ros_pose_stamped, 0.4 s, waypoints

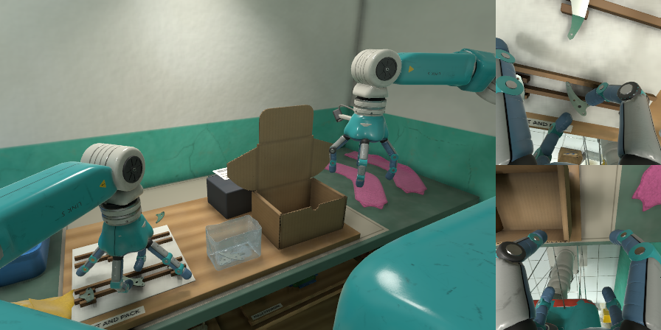R 416 -146 164, 0 0 -100, -74 -67 0, 100, tips 0 -57 123, 57 0 123, 0 57 123, -57 0 123. L 472 331 33, 0 0 -100, 85 -52 0, 27, tips 0 20 111, 95 0 110, 0 -20 111, -96 0 109. Base. Camera 3 352 415, 82 -44 -37, -47 -88 0
right_pose: {position: {x: 0.4161, y: -0.1460, z: 0.1638}, orientation: {x: -0.914, y: 0.405, z: 0.001, w: 0.001}}
right_gripper: {position: 0.1004}
right_thumb: {thumb_x: 0.0000, thumb_y: -0.0566, thumb_z: 0.1231}
right_index: {index_x: 0.0567, index_y: 0.0000, index_z: 0.1234}
right_middle: {middle_x: 0.0000, middle_y: 0.0571, middle_z: 0.1229}
right_ring: {ring_x: -0.0568, ring_y: 0.0000, ring_z: 0.1229}
left_pose: {position: {x: 0.4715, y: 0.3309, z: 0.0329}, orientation: {x: -0.872, y: -0.489, z: 0.001, w: 0.001}}
left_gripper: {position: 0.0271}
left_thumb: {thumb_x: 0.0000, thumb_y: 0.0203, thumb_z: 0.1111}
left_index: {index_x: 0.0946, index_y: 0.0000, index_z: 0.1100}
left_middle: {middle_x: 0.0000, middle_y: -0.0202, middle_z: 0.1111}
left_ring: {ring_x: -0.0962, ring_y: 0.0000, ring_z: 0.1086}
base: {forward: 0.0000, left: 0.0000, turn_left: 0.000}

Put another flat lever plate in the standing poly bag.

right_pose: {position: {x: 0.4161, y: -0.1460, z: 0.1636}, orientation: {x: -0.914, y: 0.405, z: 0.001, w: 0.001}}
right_gripper: {position: 0.1005}
right_thumb: {thumb_x: 0.0000, thumb_y: -0.0565, thumb_z: 0.1231}
right_index: {index_x: 0.0572, index_y: 0.0000, index_z: 0.1229}
right_middle: {middle_x: 0.0000, middle_y: 0.0572, middle_z: 0.1228}
right_ring: {ring_x: -0.0564, ring_y: 0.0000, ring_z: 0.1231}
left_pose: {position: {x: 0.4713, y: 0.3300, z: 0.0208}, orientation: {x: -0.874, y: -0.486, z: 0.002, w: 0.001}}
left_index: {index_x: 0.0967, index_y: 0.0000, index_z: 0.1080}
left_middle: {middle_x: 0.0000, middle_y: -0.0203, middle_z: 0.1110}
left_ring: {ring_x: -0.0967, ring_y: 0.0000, ring_z: 0.1086}
